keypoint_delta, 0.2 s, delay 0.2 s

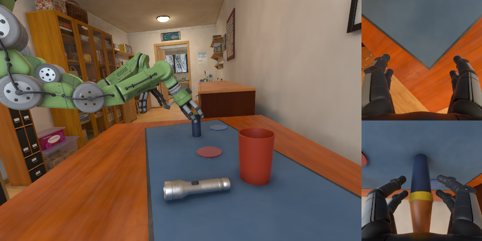R 54 195 816, 50 85 16, -30 0 95, 63, tips 18 -40 147, 18 40 147, -18 40 147, -18 -40 147. L -165 162 986, 15 99 -2, -65 8 -76, 126, tips 18 74 147, 18 -74 147, -18 -74 147, -18 74 147. Camera 293, -2 25 97, 100 7 0

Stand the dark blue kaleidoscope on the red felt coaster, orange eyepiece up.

R500499499497501513504501489t500507500i500493500m500493500r500507500 L500500500500500499500499499
